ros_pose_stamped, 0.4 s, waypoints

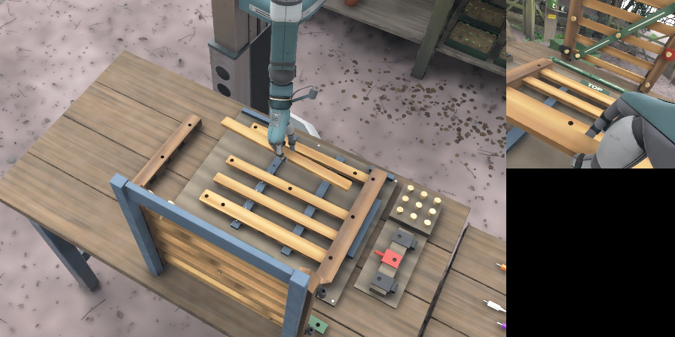R 321 -352 98, 38 3 -92, 10 -100 0, 13, tips 15 28 124, 15 66 125, 7 45 63. Base. Camera 757 -1099 1397, -32 42 -85, 80 60 0
pose: {position: {x: 0.3212, y: -0.3523, z: 0.0977}, orientation: {x: -0.979, y: -0.047, z: -0.196, w: 0.008}}
gripper: {position: 0.0131}
thumb: {thumb_x: 0.0154, thumb_y: 0.0276, thumb_z: 0.1241}
index: {index_x: 0.0147, index_y: 0.0665, index_z: 0.1253}
middle: {middle_x: 0.0066, middle_y: 0.0449, middle_z: 0.0628}
base: {forward: 0.0000, left: 0.0000, turn_left: 0.000}

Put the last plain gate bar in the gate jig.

pose: {position: {x: 0.3266, y: -0.3493, z: 0.0381}, orientation: {x: -0.982, y: -0.068, z: -0.178, w: 0.014}}
gripper: {position: 0.0003}
thumb: {thumb_x: 0.0174, thumb_y: 0.0495, thumb_z: 0.1170}
index: {index_x: 0.0179, index_y: 0.0449, index_z: 0.1183}
middle: {middle_x: 0.0066, middle_y: 0.0449, middle_z: 0.0634}
